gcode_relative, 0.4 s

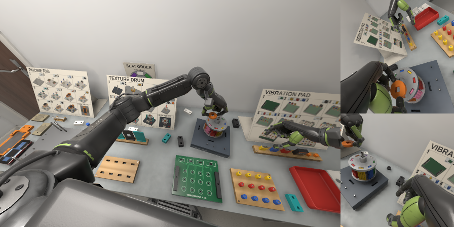R 437 -344 174, -10 36 -93, 96 28 0, 28, tips 15 17 124, 15 77 125, 6 43 74, -10 40 66, -21 39 59. L 493 -92 191, -1 1 -100, -29 96 2, 22, tips 17 -21 107, 17 -71 108, 6 -45 64, -10 -42 57, -22 -41 52. Base. Camera 99 16 611, 64 17 -75, 25 -97 0

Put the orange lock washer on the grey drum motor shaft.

T2 G91 G1 X9.4 Y-23.3 Z-2.0 A0.0 B0.3 C-2.6 S6.9
